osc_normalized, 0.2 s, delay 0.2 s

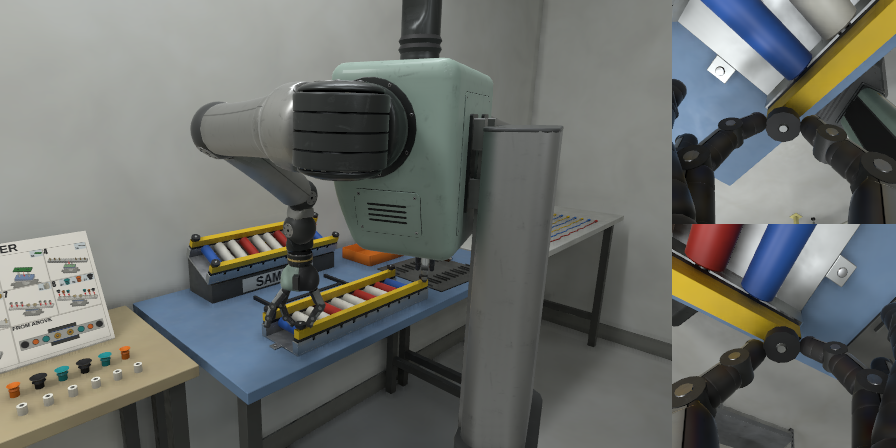R 198 -632 84, -1 0 -100, 27 -96 -1, 24, tips 0 -23 145, 23 77 145, 0 19 147, -23 78 145. L 370 -161 87, 0 0 -100, -95 -33 0, 25, tips 0 22 145, 23 -78 145, 0 -21 147, -23 -77 145. Base. Camera -172 729 579, 44 -87 -23, -89 -45 0

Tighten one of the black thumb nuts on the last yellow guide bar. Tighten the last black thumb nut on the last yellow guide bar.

[-0.004, 0.000, 0.003, -0.001, -0.003, 0.544, 0.42, 0.000, -0.034, 0.001, 0.000, 0.076, -0.044, 0.000, 0.016, 0.001, 0.000, 0.089, -0.052, 0.000, 0.000, 0.000, 0.002, -0.001, 0.552, 0.42, 0.000, 0.020, 0.000, 0.000, -0.074, -0.040, 0.000, -0.017, 0.003, 0.000, -0.074, -0.040, 0.000, 0.000, 0.000]
